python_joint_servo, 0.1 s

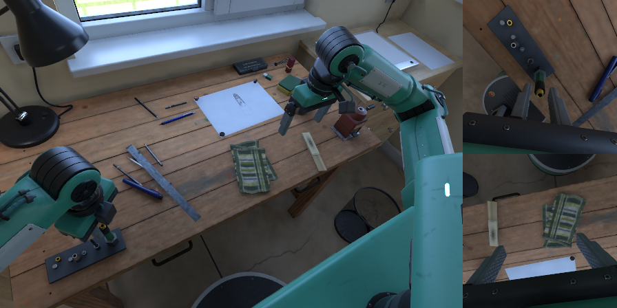R joints 85 52 -57 124 -76 115 -105, 441 -238 229, 0 0 -100, 0 100 0, 110. L joints 80 64 -72 130 93 -100 -70, 435 279 117, 0 0 -100, 70 -71 0, 27. Torso joints 477. Base. Camera 158 205 699, 46 -39 -80, -48 -87 14
right.servo_j([1.486, 0.901, -0.999, 2.165, -1.319, 2.015, -1.837])
right.gripper.move(0.110)
left.servo_j([1.401, 1.115, -1.249, 2.261, 1.620, -1.750, -1.224])
left.gripper.move(0.027)
torso.move(0.477)
base.move(0.000, 0.000, 0.000)

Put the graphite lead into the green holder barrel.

left.servo_j([1.427, 1.118, -1.228, 2.256, 1.658, -1.778, -1.200])
left.gripper.move(0.030)
base.move(0.000, 0.000, -0.001)
